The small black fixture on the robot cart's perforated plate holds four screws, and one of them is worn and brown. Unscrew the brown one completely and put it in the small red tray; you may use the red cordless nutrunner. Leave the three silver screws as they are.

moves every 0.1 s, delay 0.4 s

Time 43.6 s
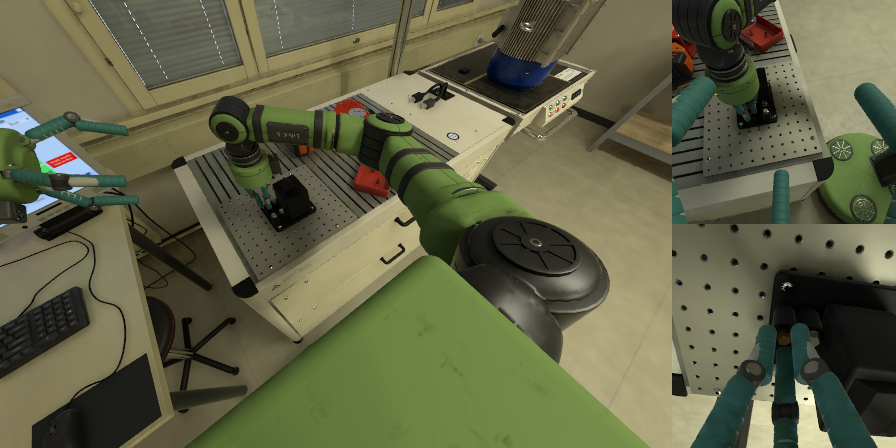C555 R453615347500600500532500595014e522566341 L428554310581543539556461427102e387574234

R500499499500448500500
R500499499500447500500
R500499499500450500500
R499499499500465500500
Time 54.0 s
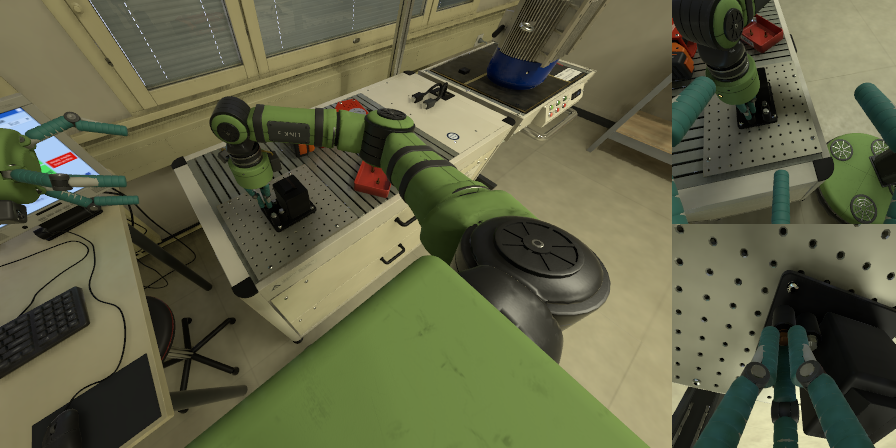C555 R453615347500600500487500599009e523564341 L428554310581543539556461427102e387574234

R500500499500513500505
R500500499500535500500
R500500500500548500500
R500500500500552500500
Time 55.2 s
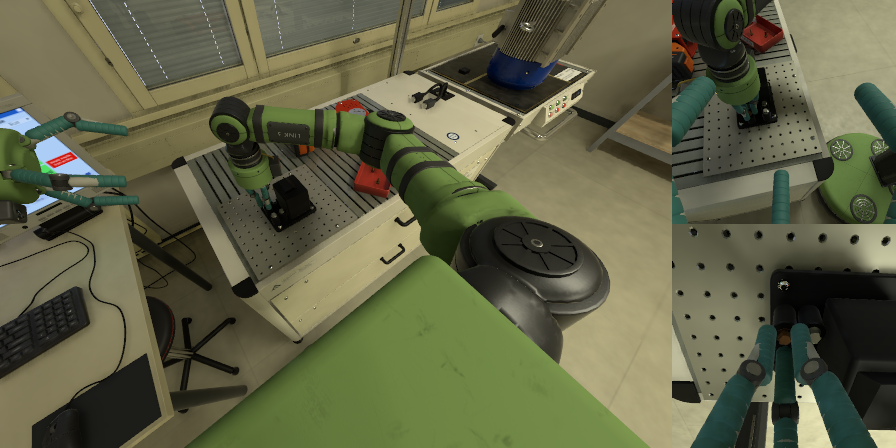C555 R453615347500600500535500594014e522565341 L428554310581543539556461427102e387574234

R499499500500447500500
R499499500500450500500
R499499500500465500500
R499499500500486500514
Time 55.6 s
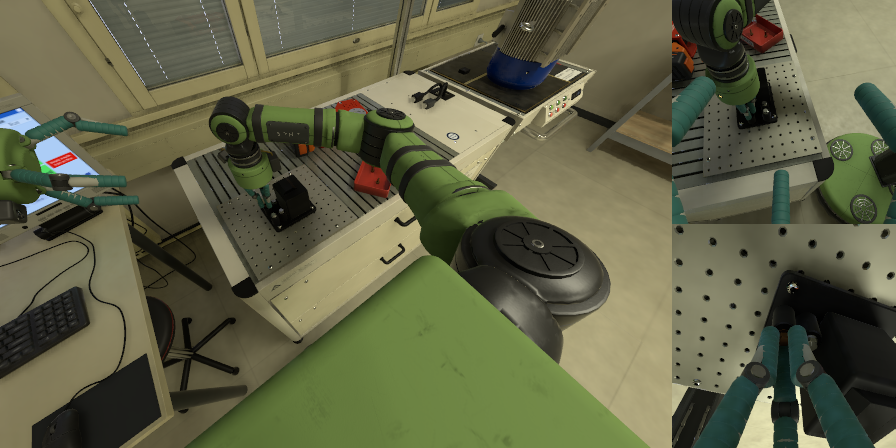C555 R453615347500600500487500599009e522564341 L428554310581543539556461427102e387574234

R499499500500513500505
R500500500500534500500
R501501500500547500500e500507499
R501501500500552500500
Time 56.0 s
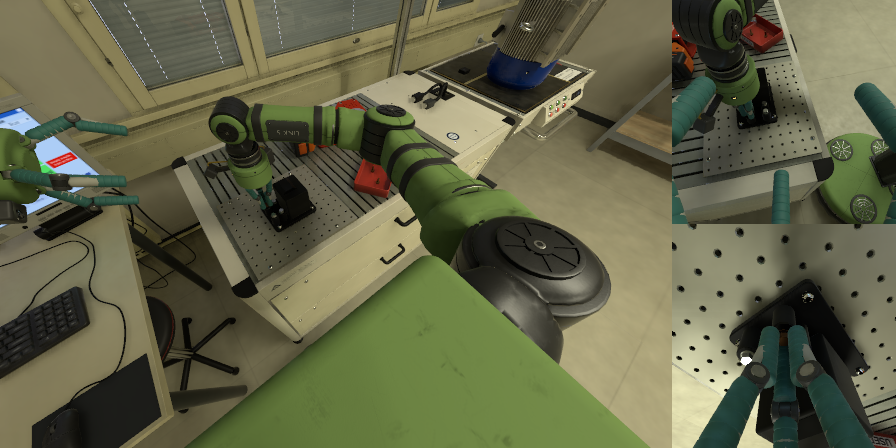C555 R453615347500600500445500583013e522562341 L428554310581543539556461427102e387574234

R501501499500553500500
R500500500500550500500
R500500500500534500500
R500500500500514500486
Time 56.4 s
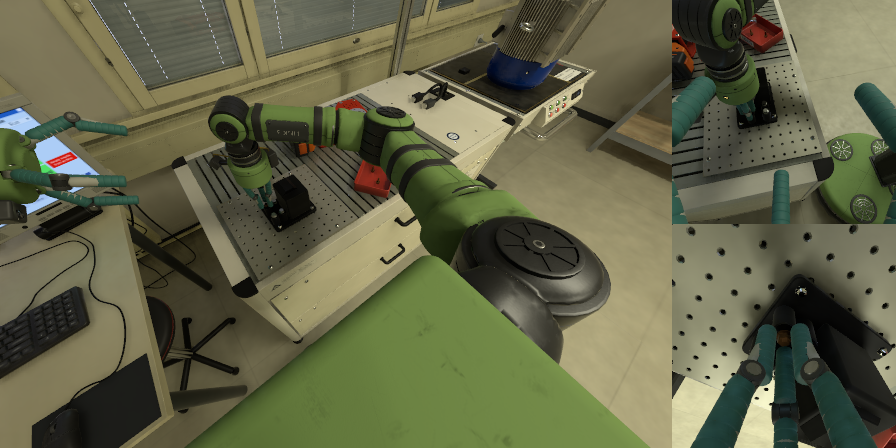C555 R453615347500600500491500600014e522564341 L428554310581543539556461427102e387574234

R500501500500487500500
R500501499500466500500
R500500499500453500500
R500500499500448500500
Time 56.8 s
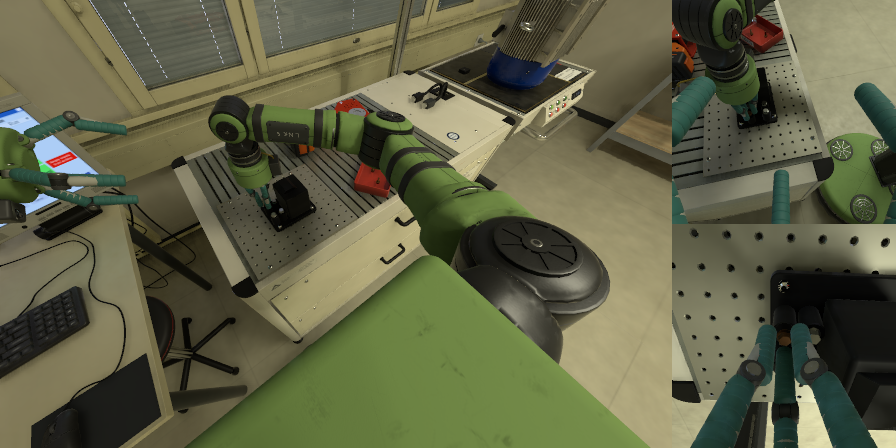C555 R453615347500600500535500594014e522565341 L428554310581543539556461427102e387574234

R500500499500447500500
R500500499500450500500
R500500499500465500500
hold
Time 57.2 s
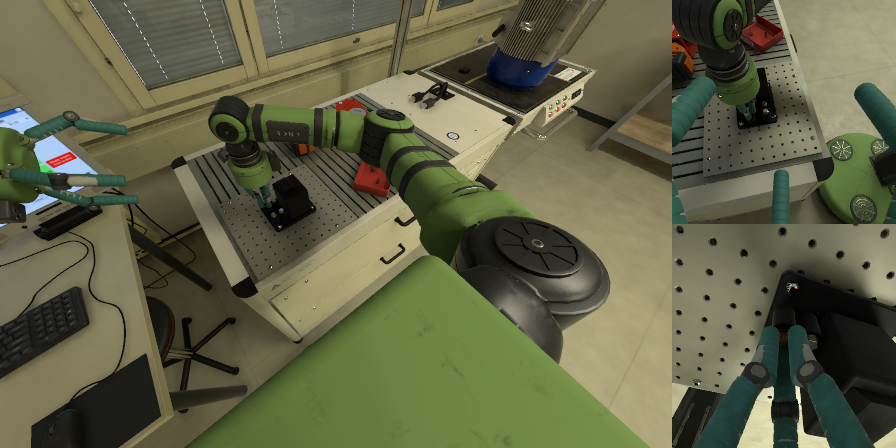C555 R453615347500600500487500599009e522564341 L428554310581543539556461427102e387574234

hold
hold
hold
R500499499500500500514
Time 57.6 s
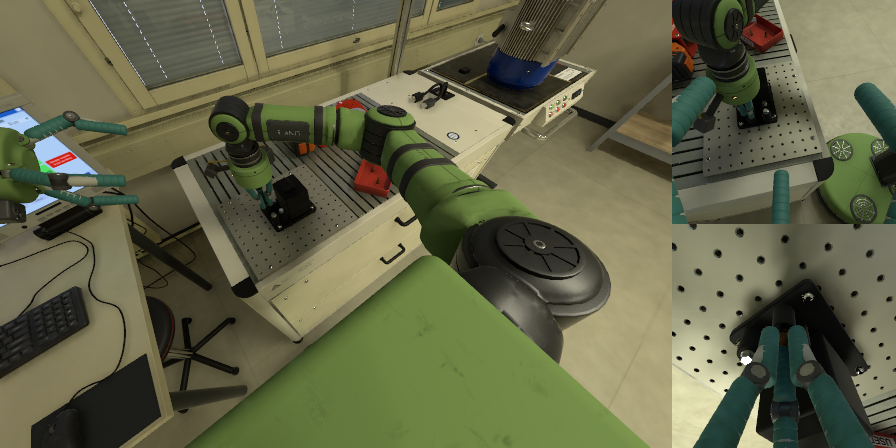C555 R453615347500600500444500583009e522563341 L428554310581543539556461427102e387574234

R500499499500504500509
R500499500500522500500
R500499501500542500500
R500500501500557500500
R500500500500562500500
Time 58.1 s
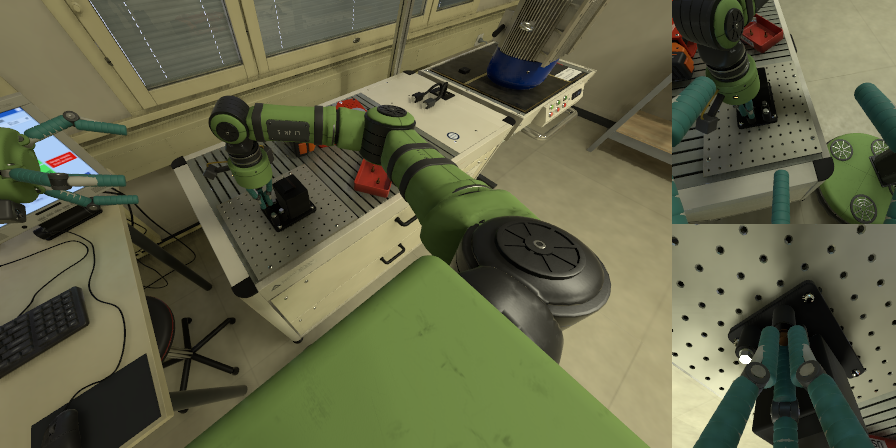C555 R453615346500600500443500582016e522563341 L428554310581543539556461427102e387574234

R499500500500563500500
R500500500500563500500
R500500500500563500500
R500500500500562500500
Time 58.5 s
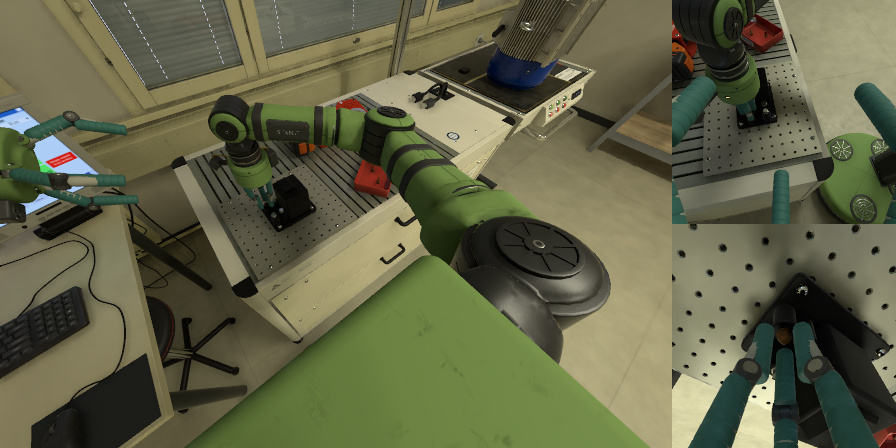C555 R453615347500600500491500600018e522564341 L428554310581543539556461427102e387574234

R500500500500562500500
R500500500500563500500
R500500501500563500500
R500500500500563500500
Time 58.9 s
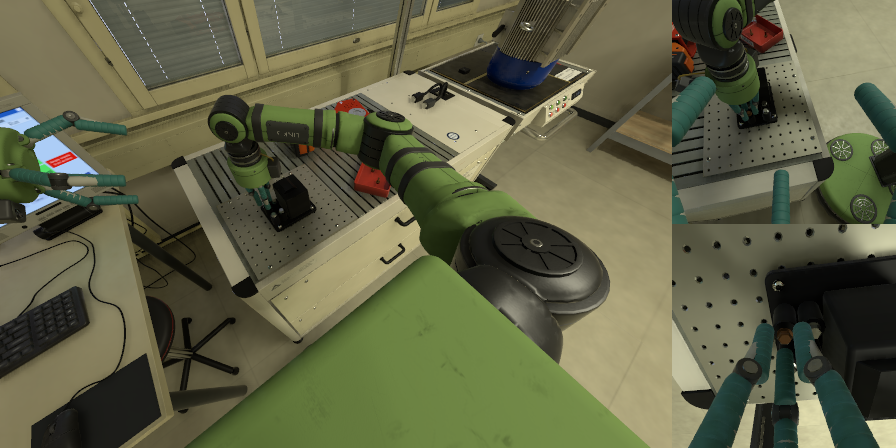C555 R453614347500600500563500577018e522566341 L428554310581543539556461427102e387574234

R500500501500563500500
R500500500500563500500
R500500500500562500500e500503499
R500500499500559500500
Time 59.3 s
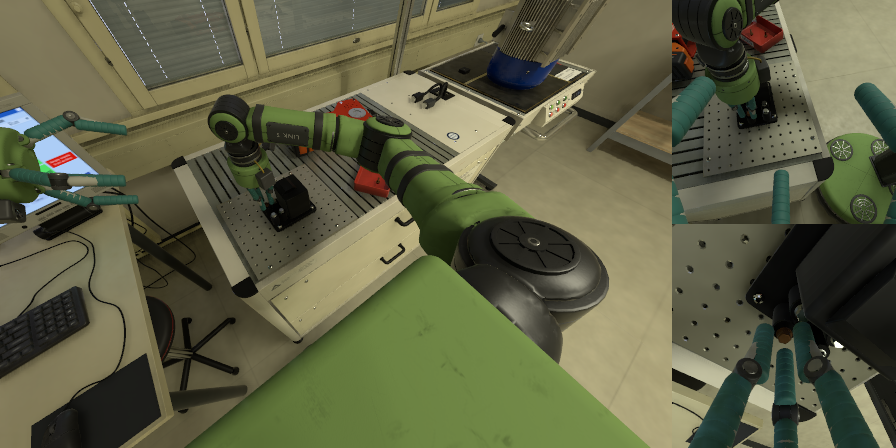C555 R453614347500600500599500511018e522568340 L428554310581543539556461427102e387574234

R500500499500541500500
R500500500500517500482
R500500500500484500500
R500499500500457500500
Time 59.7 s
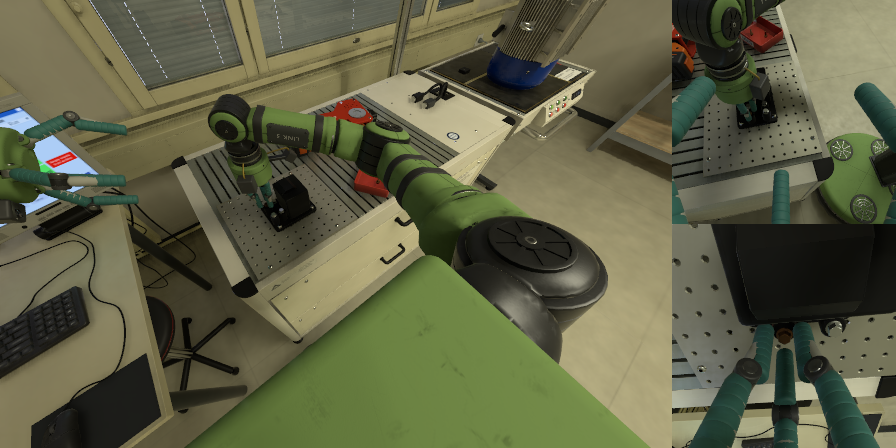C555 R453615347500600500579500438018e521569340 L428554310581543539556461427102e387574234

R500499499500441500500
R500499499500436500500
R500498500500435500500
R500498500500435500500
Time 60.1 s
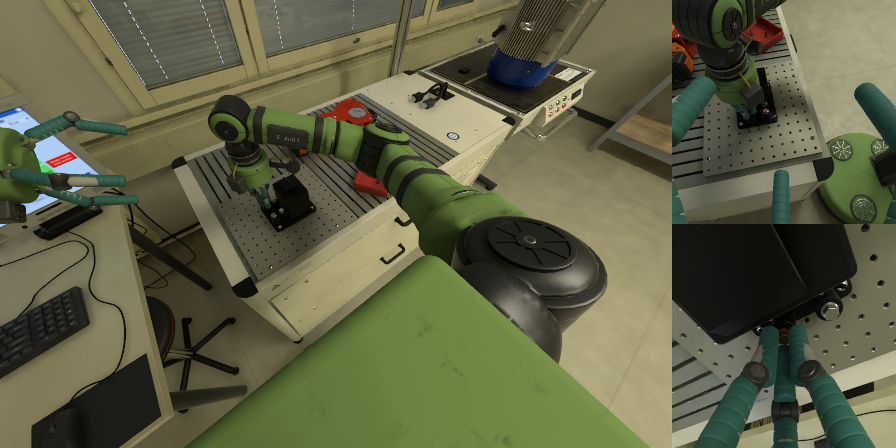C555 R453615347500600500570500429009e521569340 L428554310581543539556461427102e387574234

R500498500500435500500
R500498500500435500500
R500498500500435500500
R500498500500435500500
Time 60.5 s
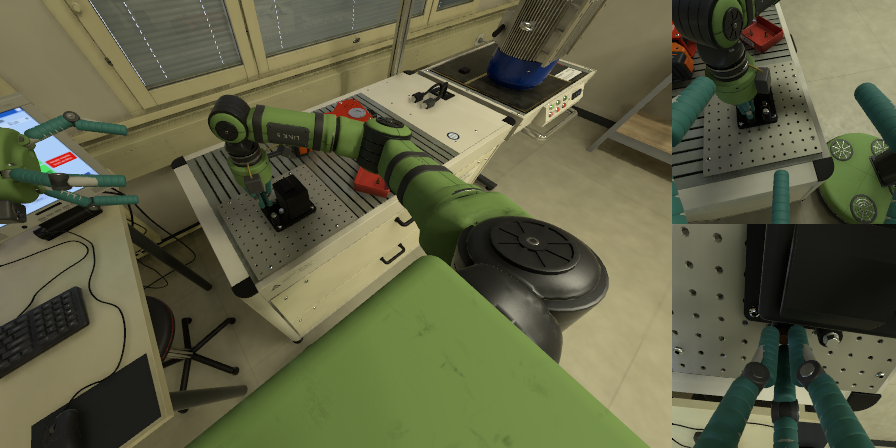C555 R453615347500600500600500499009e522567340 L428554310581543539556461427102e387574234

R500498500500435500500
R500498500500435500500
R500498500500435500500
R500498500500434501500
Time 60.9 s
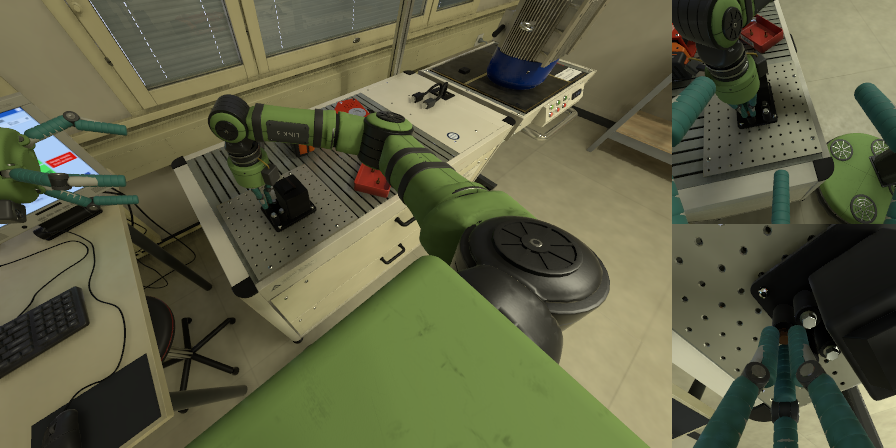C555 R453615347500600500570500571009e522564341 L428554310581543539556461427102e387574234

R500498500500434501500
R500498500500435500500
R500498500500435500500
R500498500500435500500
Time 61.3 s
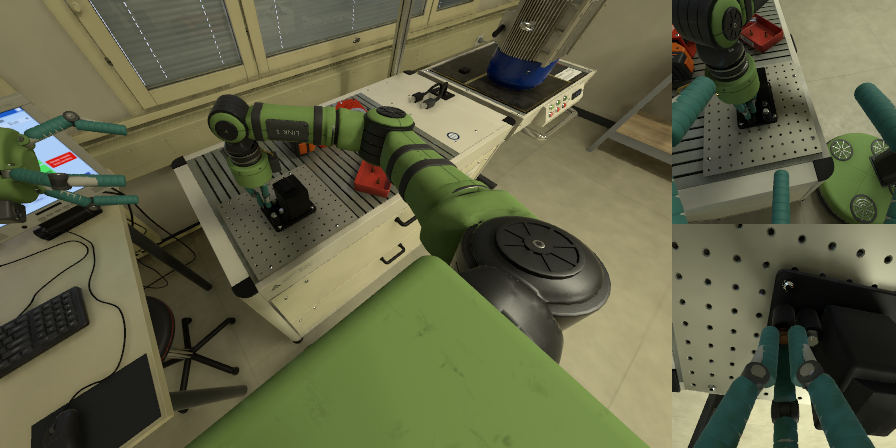C555 R453615347500600500497500600009e522563341 L428554310581543539556461427102e387574234

R500498500500435500500
R500498500500435500500
R500498500500435500500
R500497500500435500500
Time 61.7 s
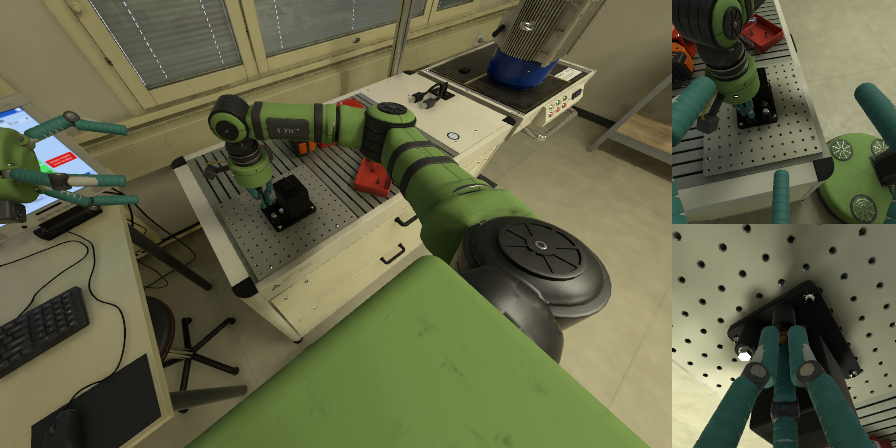C555 R453614347500600500426500567009e523561342 L428554310581543539556461427102e387574234

R500497500500435500500
R500497500500435500500
R500497500500435500500
R500497500500438500500
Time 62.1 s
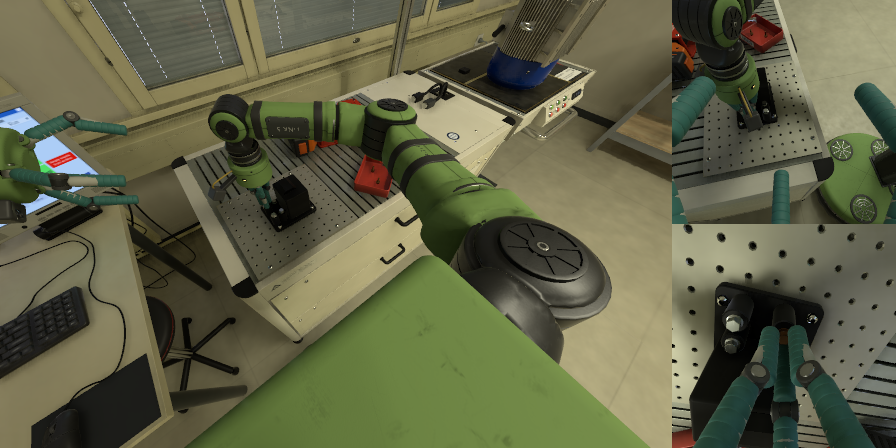C555 R453614347500600500400500493009e523560342 L428554310581543539556461427102e387574234

R500497500500457500500
R500497500500478500500
hold
hold
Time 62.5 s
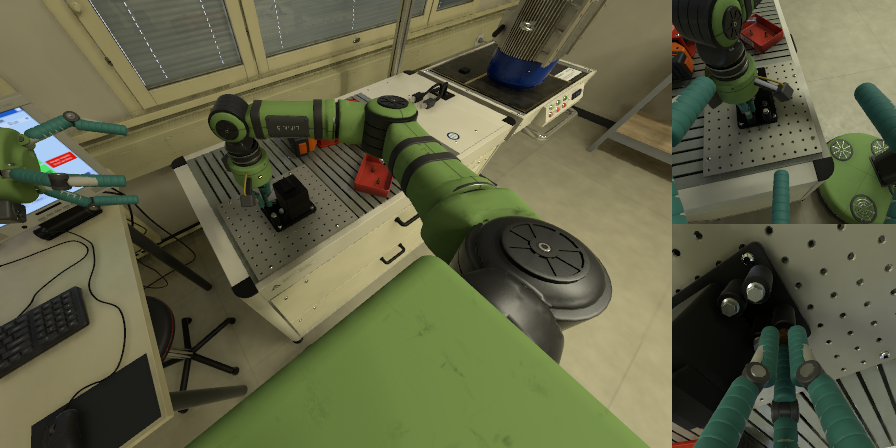C555 R453614347500600500436500423009e523559342 L428554310581543539556461427102e387574234

hold
R500500500
hold
hold
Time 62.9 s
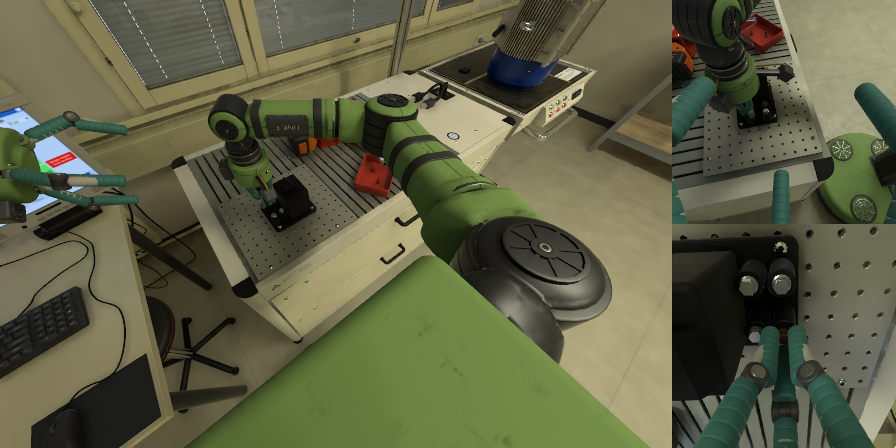C555 R453614347500600500460500408009e523558342 L428554310581543539556461427102e387574234

hold
R500499500500522500514
R500498500500545500509
R501498499500561500500
R501500499500564500500
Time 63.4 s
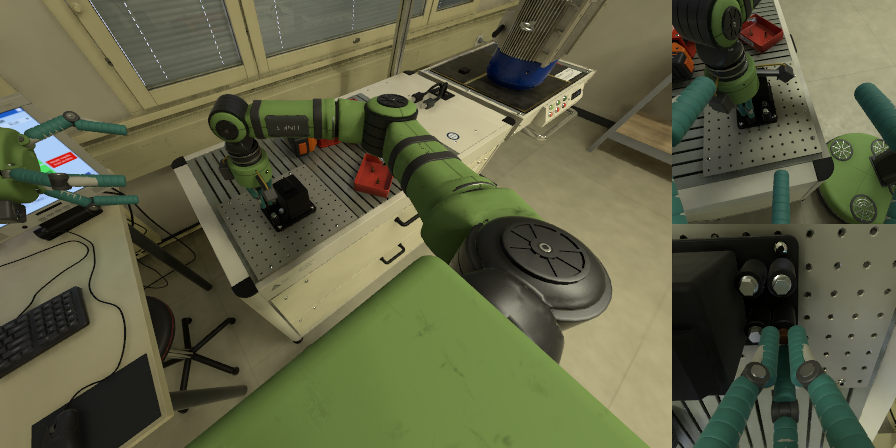C555 R453614347500600500460500408009e522559342 L428554310581543539556461427102e387574234

R500501499500565500500
R500501500500565500500
R500501500500565500500
R500500501500565500500
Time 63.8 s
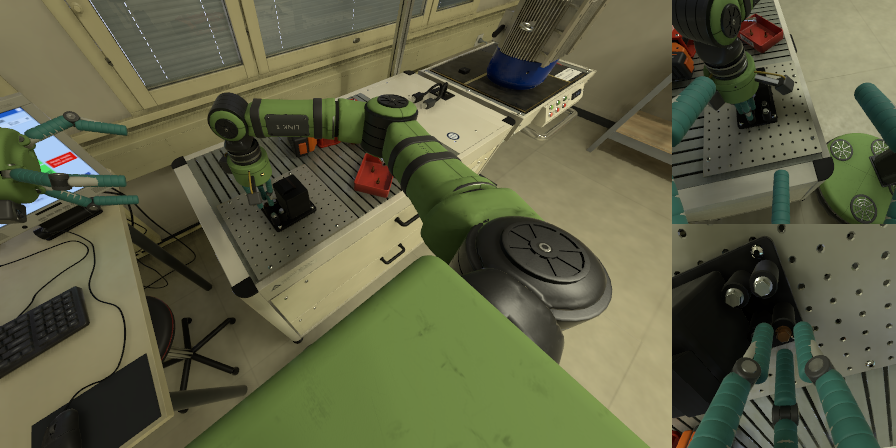C555 R453614347500600500419500441018e523559342 L428554310581543539556461427102e387574234

R500500500500565500500
R500500500500565500500
R500501500500565500500
R500501500500565500500
